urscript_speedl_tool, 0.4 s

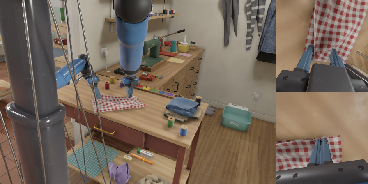R -15 585 1213, 0 100 0, 90 0 43, 2. L -202 557 1125, 39 91 -12, 37 -28 -89, 46. Base. Camera 1419, 3 42 91, 100 -7 0

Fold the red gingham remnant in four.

speedl(in_tool([0.000, 0.001, -0.013, 0.00, 0.00, 0.00]), a=5) # right
rq_move(157) # right
speedl(in_tool([0.000, 0.000, 0.000, 0.00, 0.00, 0.00]), a=5) # left
rq_move(130) # left
set_base([0.000, 0.000, 0.000])
